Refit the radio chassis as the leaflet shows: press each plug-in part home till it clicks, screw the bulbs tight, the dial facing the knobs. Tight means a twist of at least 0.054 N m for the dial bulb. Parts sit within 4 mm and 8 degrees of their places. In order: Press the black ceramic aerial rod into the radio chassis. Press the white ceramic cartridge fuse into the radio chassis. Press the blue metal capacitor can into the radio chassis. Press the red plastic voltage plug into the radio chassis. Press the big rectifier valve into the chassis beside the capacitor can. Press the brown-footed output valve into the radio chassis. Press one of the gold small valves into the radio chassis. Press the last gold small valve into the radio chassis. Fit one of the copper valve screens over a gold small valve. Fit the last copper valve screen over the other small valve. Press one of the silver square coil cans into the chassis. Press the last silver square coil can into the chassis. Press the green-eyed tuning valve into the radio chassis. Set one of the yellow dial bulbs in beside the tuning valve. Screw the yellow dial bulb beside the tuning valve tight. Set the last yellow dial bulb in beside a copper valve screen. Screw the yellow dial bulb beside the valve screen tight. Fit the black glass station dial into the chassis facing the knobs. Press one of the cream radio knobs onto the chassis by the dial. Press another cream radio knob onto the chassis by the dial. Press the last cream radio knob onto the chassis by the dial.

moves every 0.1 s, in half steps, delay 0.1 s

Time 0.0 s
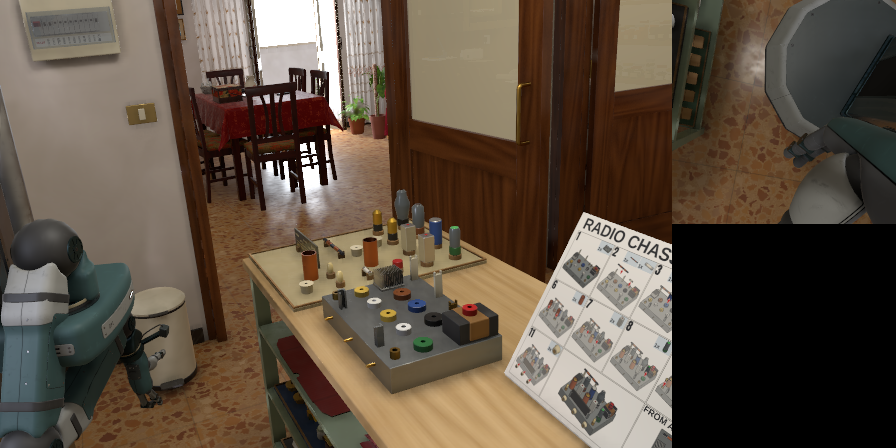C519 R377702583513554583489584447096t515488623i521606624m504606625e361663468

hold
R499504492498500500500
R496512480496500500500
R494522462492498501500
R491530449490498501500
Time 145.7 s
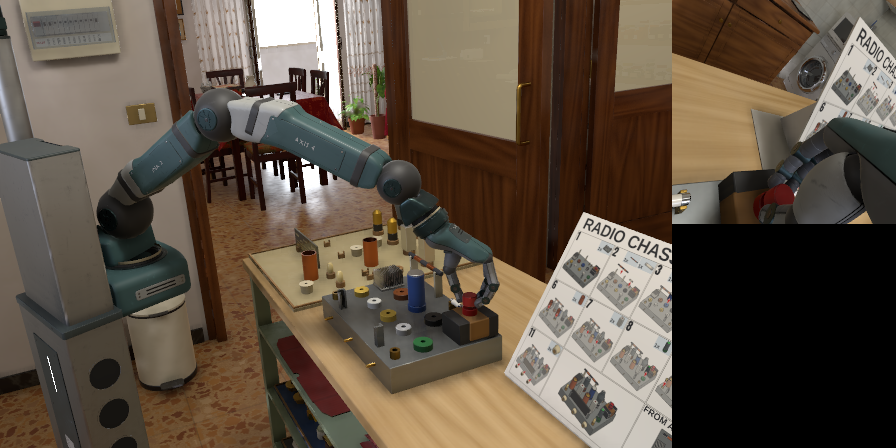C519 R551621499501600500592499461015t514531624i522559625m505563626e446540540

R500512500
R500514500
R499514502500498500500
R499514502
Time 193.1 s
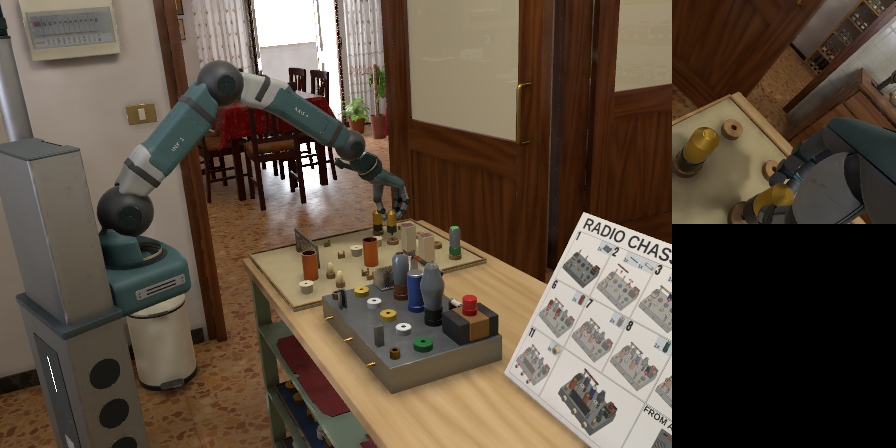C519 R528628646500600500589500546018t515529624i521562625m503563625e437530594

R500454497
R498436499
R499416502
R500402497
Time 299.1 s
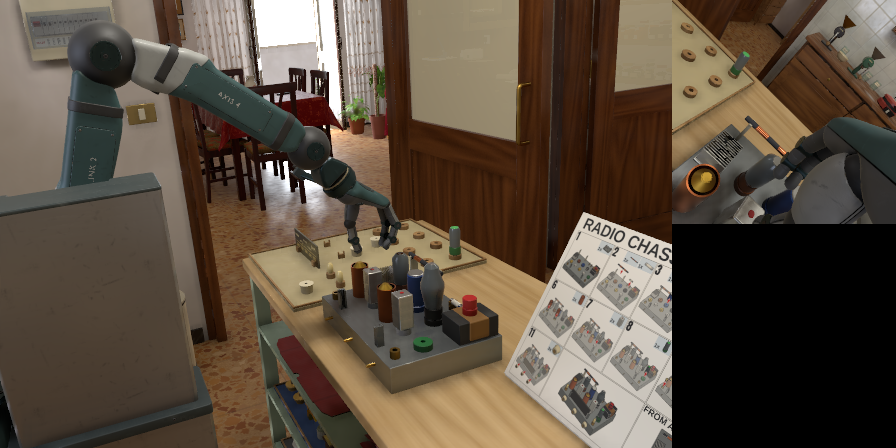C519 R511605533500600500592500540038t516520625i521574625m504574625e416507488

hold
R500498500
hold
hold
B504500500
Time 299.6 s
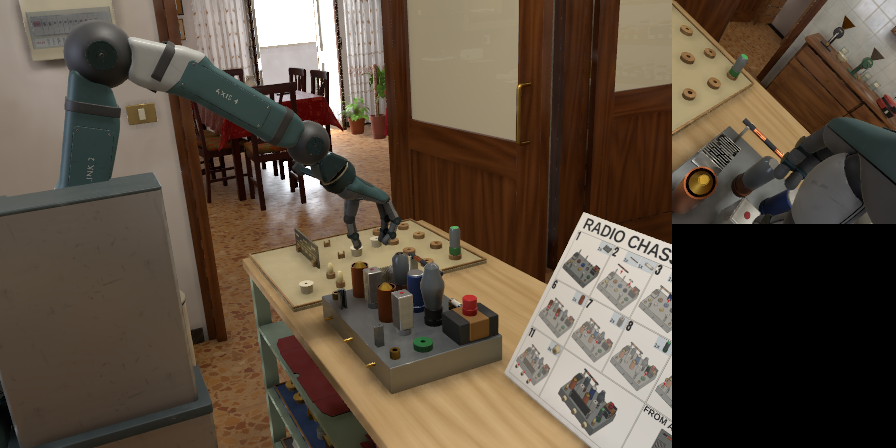C519 R511604533500600500592500540038t516520625i521574625m504574625e415507488

B516500500
B531500500
B545500500
B552500500
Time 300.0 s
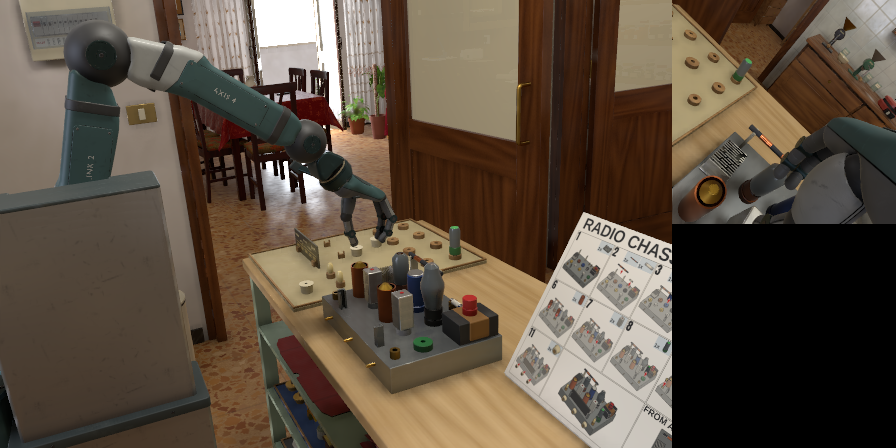C519 R507604541500600500592500540038t516520625i521574625m504574625e411507499

B553500500
B548500500
B538500500
B522500500
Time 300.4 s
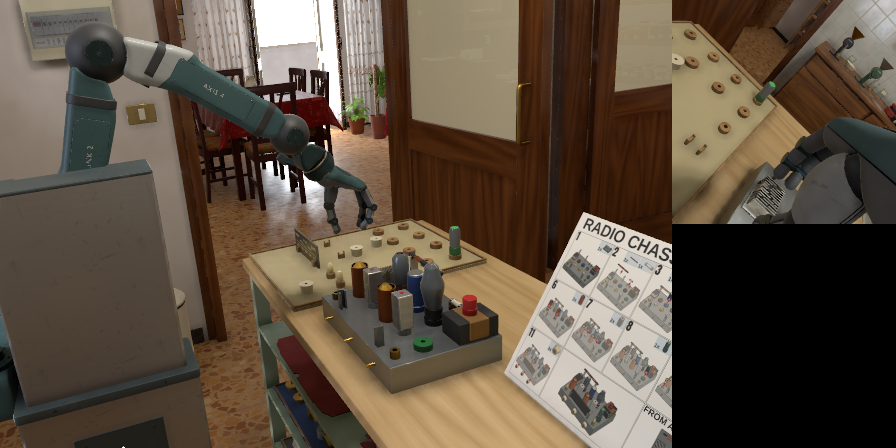C519 R499604562500600499592500540038t516520625i521574625m504574625e403507518

B508500497
B503500489
B505500475
R500500502 B509500461
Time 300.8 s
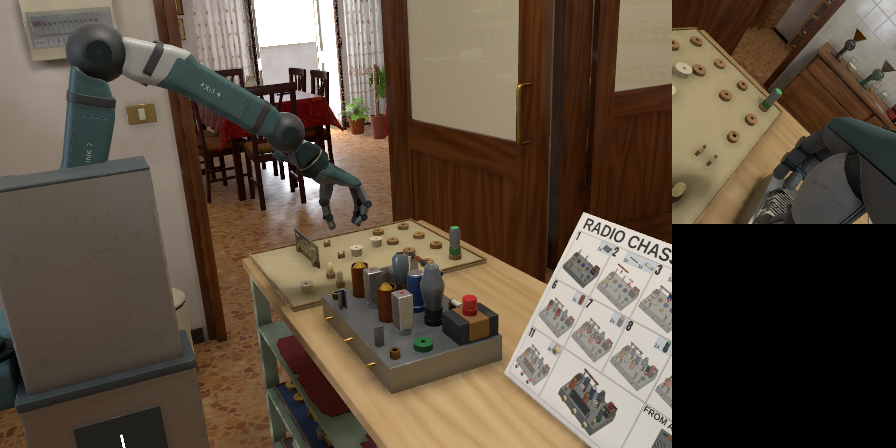C519 R499604562500600500593500538038t516520625i521574625m504574625e403507520

R500500500500502500500 B511499449
B514499439
B516499432
R500500502 B517499427
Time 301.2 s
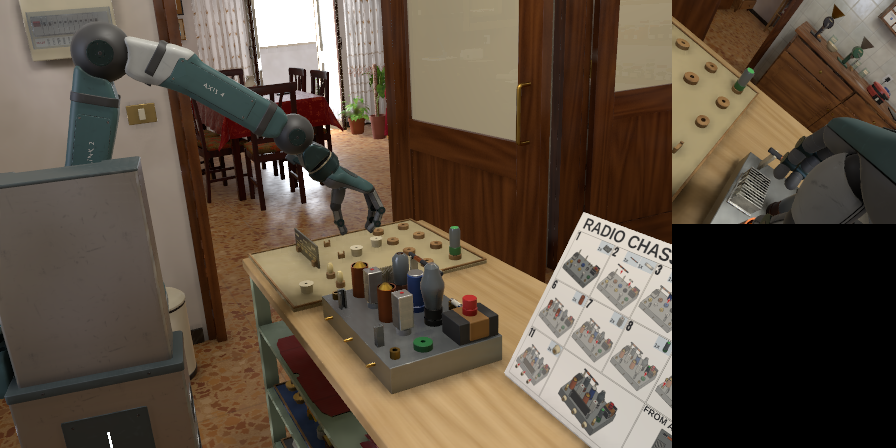C519 R506604549500600500598500522038t516520625i521574625m504574625e405507523

B517499425
R502500498 B517499426
B517499430
B516499436
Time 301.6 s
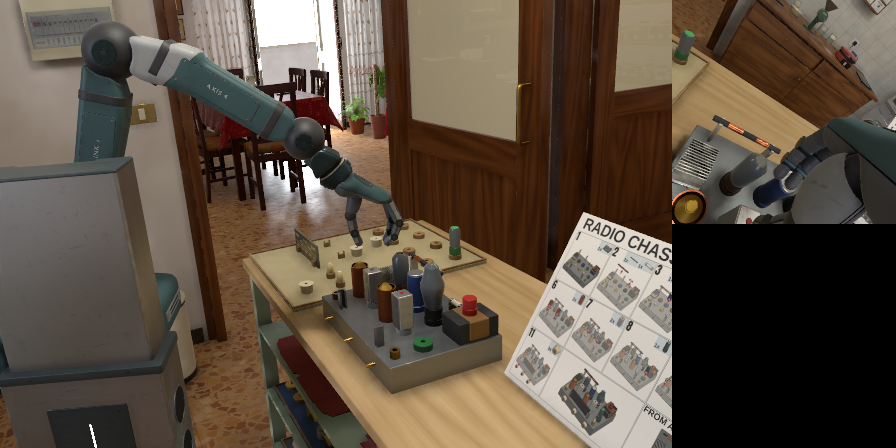C519 R513604529500600500600500500038t516520625i521574625m504574625e408507526

B513499445
B510499457
B507500469
B504500483
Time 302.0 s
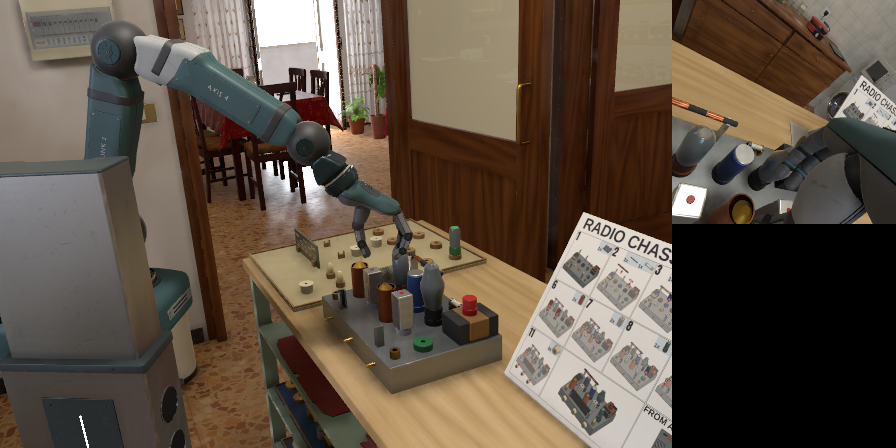C519 R515604515500600500599500484038t516520625i521574625m504574625e410507528

R498500501
R499500503
hold
hold
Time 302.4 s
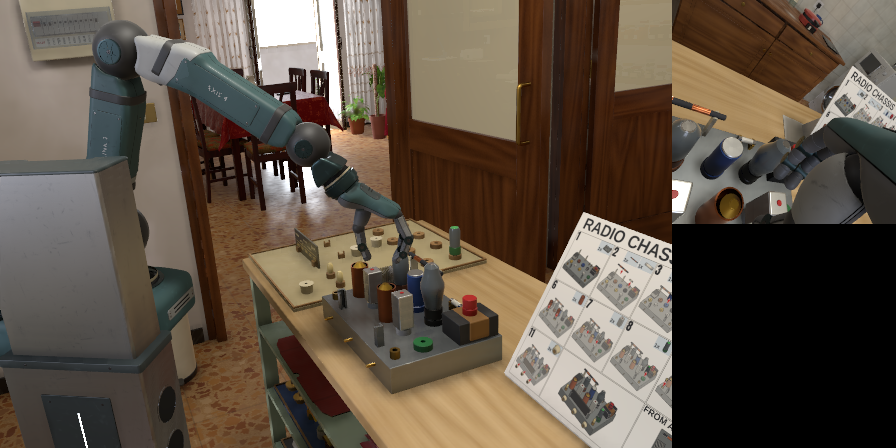C519 R515604513500600500598500483038t516520625i521574625m504574625e410507528

hold
R507500512500498500500t500498500i500502500m500502500
R514500527500494500500
R522500543500490500500
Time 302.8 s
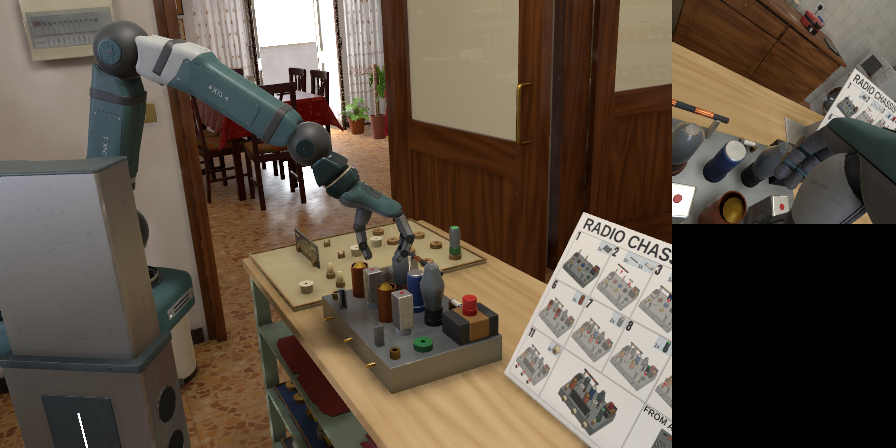C519 R516604516500600500599500485041t515519625i521575625m504575625e411508528

R529500556500486500500
R537500572500484500500
R543498584500482500500
R544498593500480500500
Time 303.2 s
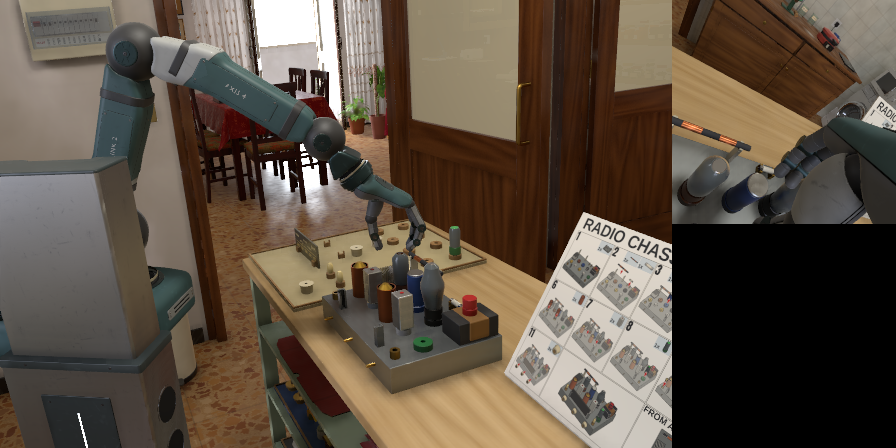C519 R524603530499600500600501497042t515518625i521576625m504576625e417509530

R543498595502482499500
R540500594502482499500
R542500593501482497500
R541502591501484497500
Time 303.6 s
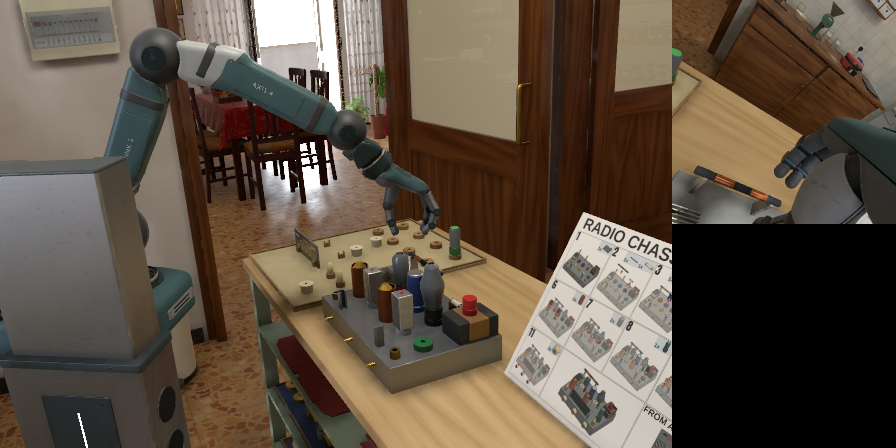C519 R533603549500600500599501510042t515518625i521576625m504576625e426513535

R541504589500484500500
R541506589500486500500
R541510591502486499500
R543514591501486497500
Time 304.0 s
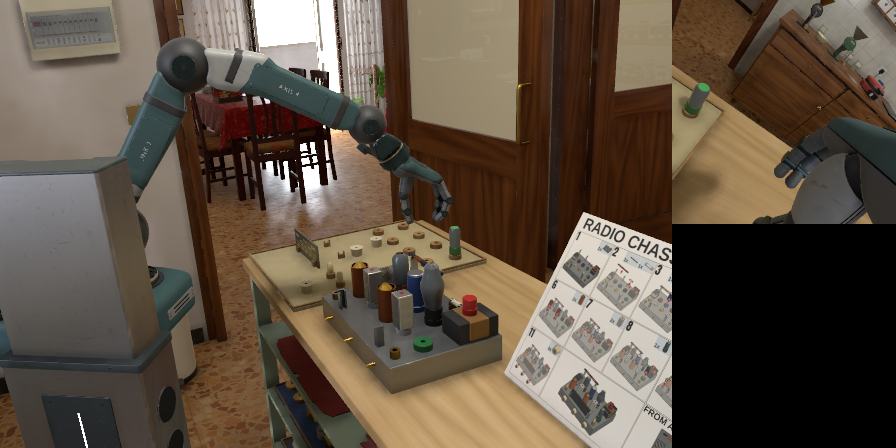C519 R542605568499600500598501521042t515518625i521576625m504576625e436518541

R545516588501486497500
R545518588502488499500
R545518588502488499500
R543516589501488497500
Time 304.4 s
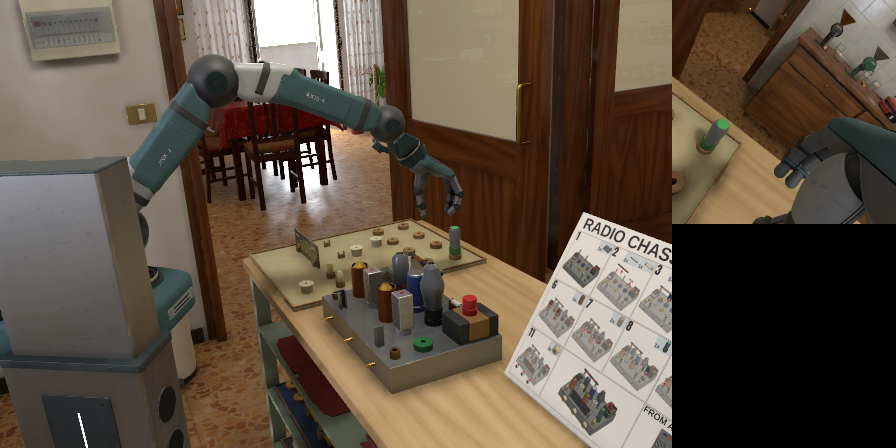C519 R552608587499600500595501531042t515518625i521576625m504576625e446528549

R540516588501490497500
R540518588502490499500
R538520586500490500500
R530532570502492499500
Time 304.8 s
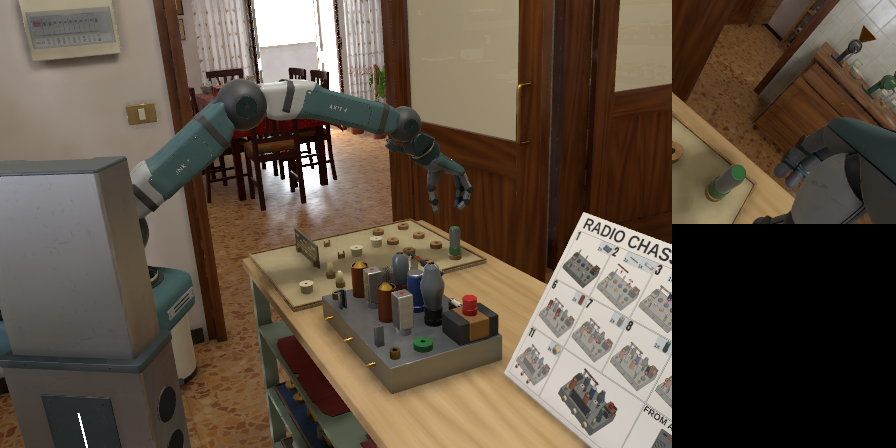C519 R561612605499600499592501538042t515518625i521576625m504576625e456542558

R520542550501496497500
R512540528501498497500
R505532509
R503518501
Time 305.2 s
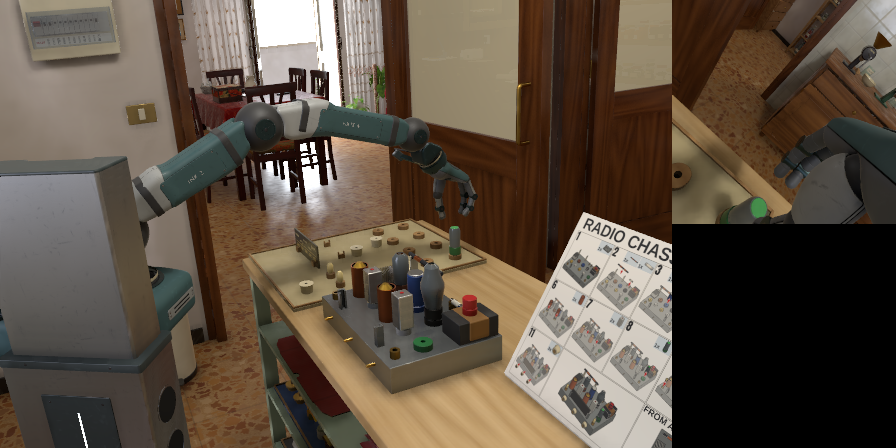C519 R564620612500600500592500540042t515518625i521576625m504576625e460551562

R500506500
hold
hold
R499510498
R501520497
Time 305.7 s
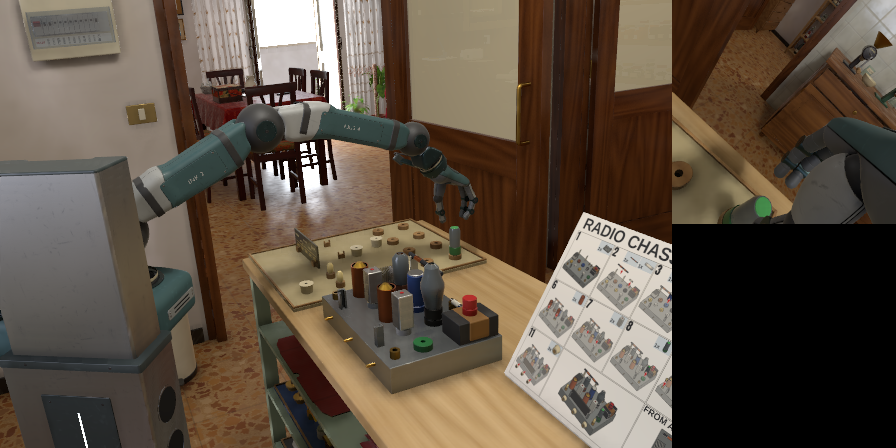C519 R564621612500600500592500540042t515518625i521576625m504576625e460551562

R499526498
R497526499
R500524500
R502522499
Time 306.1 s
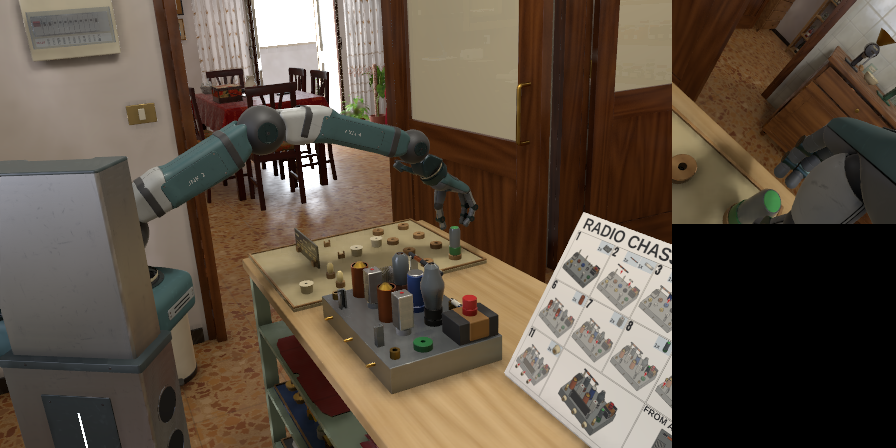C519 R564627612500600500592500540042t515518625i521576625m504576625e461553562

R502524499
R500522500
R500514500
hold
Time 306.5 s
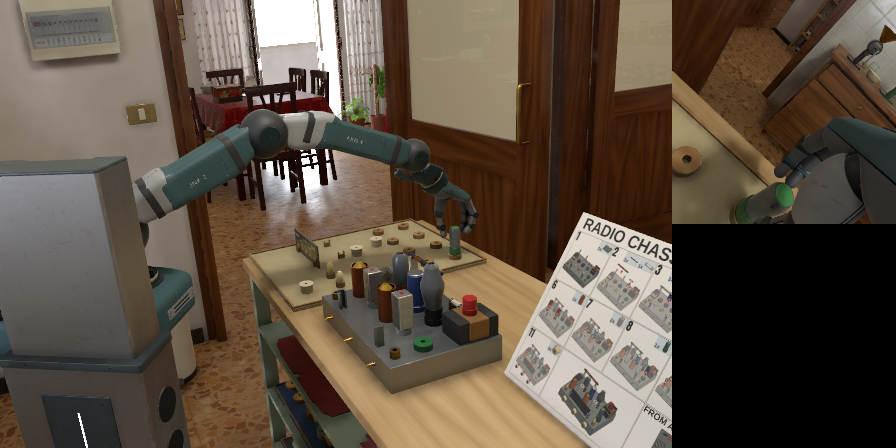C519 R564632612500600500592500540042t515518625i521576625m504576625e462555563

R500500500
hold
Rt500506500i500495500m500495500
hold
Rt500506500i500495500m500495500
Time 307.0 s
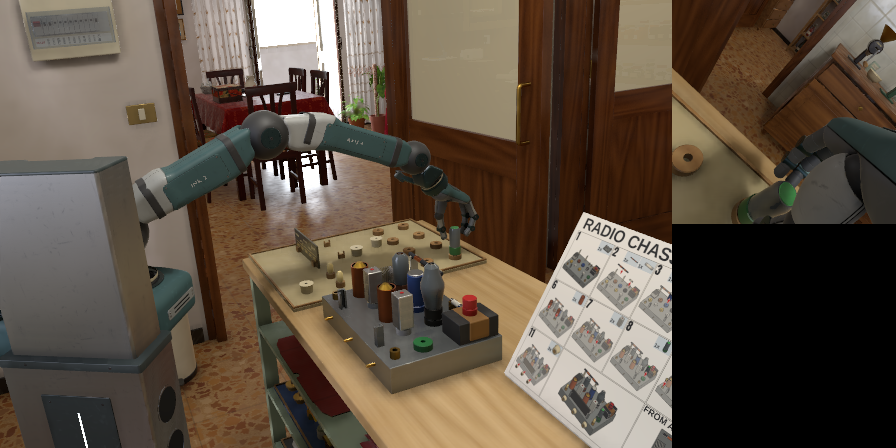C519 R564632612500600500592500540037t516521625i521573625m504573625e462555563

Rt500505500i500495500m500495500
Rt499505500i500495500m500495500
Rt499505500i500495500m500495500
Rt500505500i500495500m500495500
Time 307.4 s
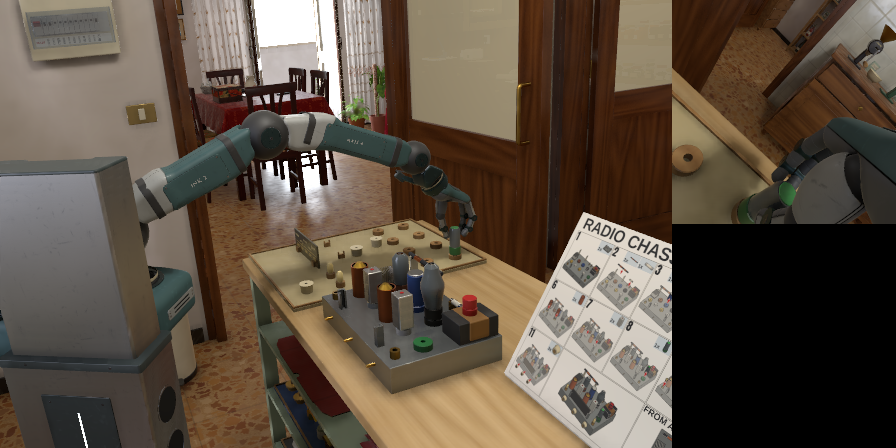C519 R564632612500600500592500540024t515527625i521567626m504567625e462555563

Rt500500499i500494500m500495500
Rt500505498i500497499m500498499
Rt501515496i500493497m501497498
Rt502524492i500489495m501495497
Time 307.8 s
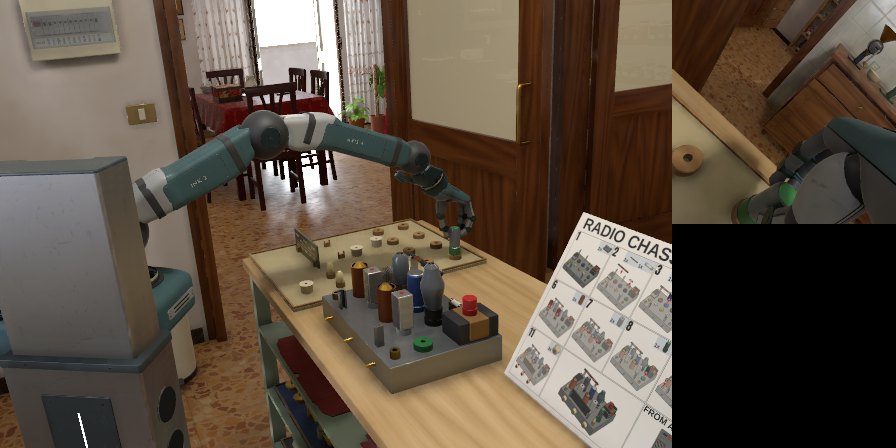C519 R564632612500600500592500540021t515528624i521563625m504564625e462555563

Rt502522493
Rt502516495i499491497
hold
R500492500
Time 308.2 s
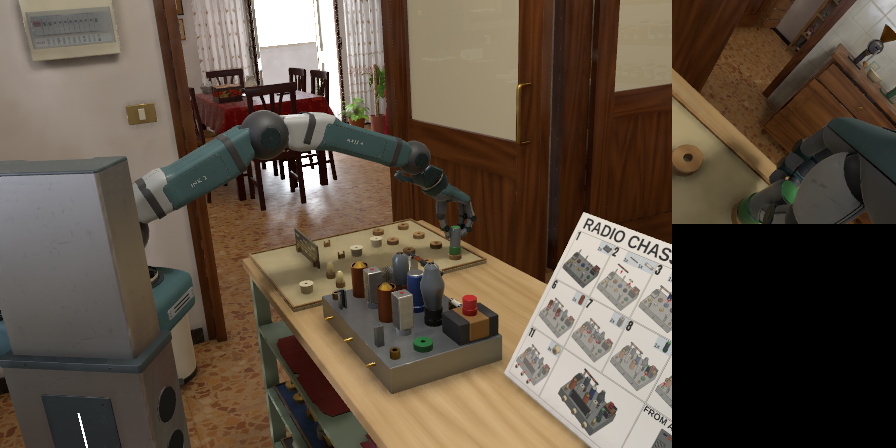C519 R564632612500600500592500540019t515530624i521564625m504565625e462555563

R500486500
R500482500
R500484500
R500484500
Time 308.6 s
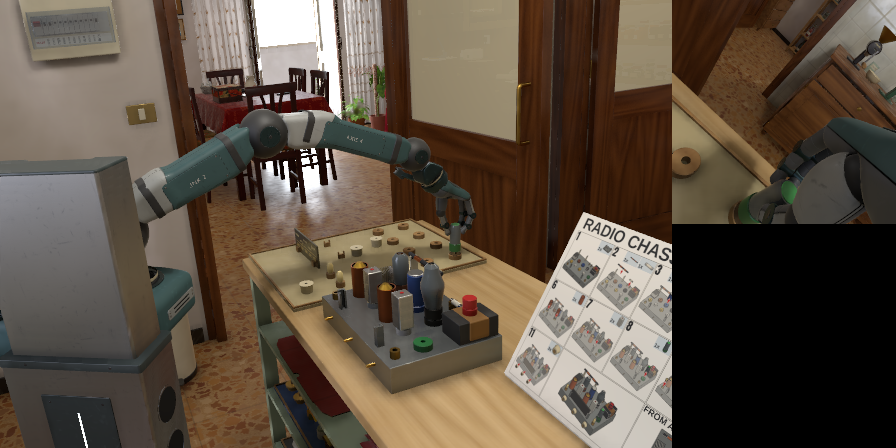C519 R564629612500600500592500540019t515530624i521564625m504565625e461554562

R500484500
hold
R498496501
hold
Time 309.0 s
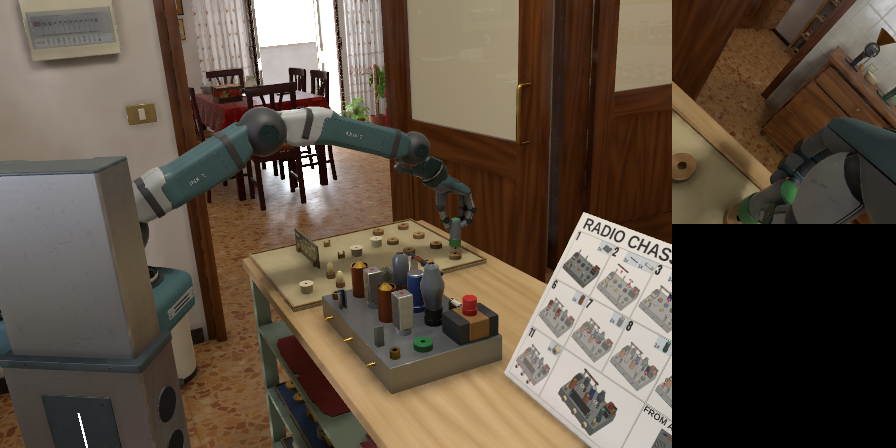C519 R564627612500600500592500540019t515530624i521564625m504565625e461553562

R500498500
R500496500
R500486500
R500470500
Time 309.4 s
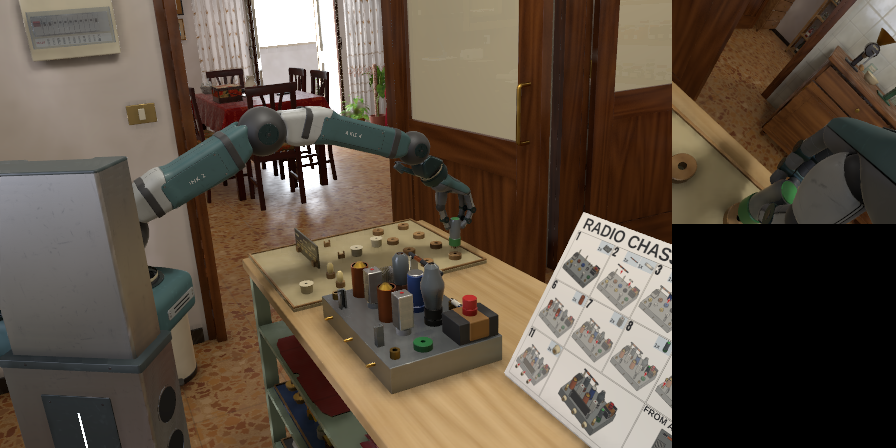C519 R564626612500600500592500540019t515530624i521564625m504565625e461552562

R502450499
R501436497
R500418500
R497404503
